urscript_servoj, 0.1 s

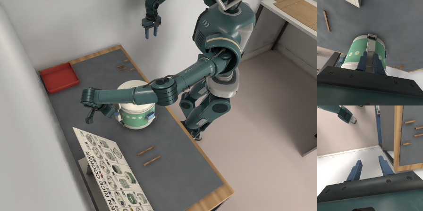R joints 86 51 -93 112 85 -85 107, 420 -201 152, 0 0 -100, 71 70 0, 49. L joints 99 56 -122 60 -50 89 49, 466 416 152, -28 -38 -88, 80 -60 1, 19. Torso joints 450. Base. Camera 190 1013 1046, 7 -60 -79, -98 -18 5
servoj([1.4983, 0.8844, -1.6306, 1.9613, 1.4820, -1.4779, 1.8755]) # right
rq_move(141) # right
servoj([1.7300, 0.9744, -2.1310, 1.0477, -0.8762, 1.5601, 0.8592]) # left
rq_move(212) # left
set_torso([0.450])
set_base([0.000, 0.000, 0.0000])

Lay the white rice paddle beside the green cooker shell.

servoj([1.7276, 0.9675, -2.1293, 1.0431, -0.8740, 1.5598, 0.8612]) # left
rq_move(255) # left
set_base([0.000, 0.000, 0.0001])
